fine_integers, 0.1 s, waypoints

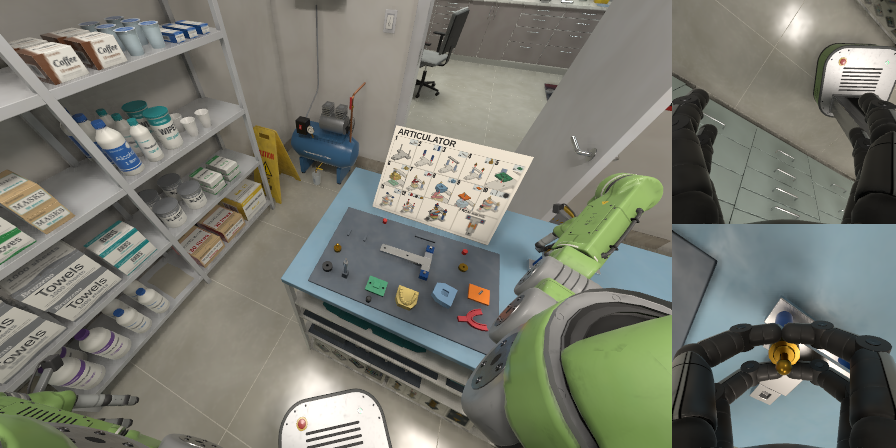R 385 -705 78, -1 1 -100, 4 -100 -1, 0, tips 18 -9 129, 18 6 128, -18 8 129, -18 -7 129. L 203 461 87, 0 0 -100, 0 -100 0, 126, tips 18 74 147, 18 -74 147, -18 -74 147, -18 74 147. Base. Head -10 50. Camera 109 -16 698, 63 -11 -77, -17 -98 0
38510,-70482,7751,-31295,-602,83,0,1814,-868,12924,1842,626,12824,-1842,779,12874,-1842,-737,12909,20279,46065,8718,-31409,0,40,12610,1842,7400,14657,1842,-7409,14653,-1842,-7409,14653,-1842,7408,14653,0,0,0,-1738,8774

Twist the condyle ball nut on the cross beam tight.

38356,-70387,7875,-30564,-6833,-9,1706,1814,-1593,13128,1842,1726,13124,-1842,1610,13070,-1842,-1557,13098,20207,46152,8685,-31425,-2,15,12610,1842,7402,14656,1842,-7410,14652,-1842,-7410,14652,-1842,7410,14652,-27,-29,-6,-1648,8779
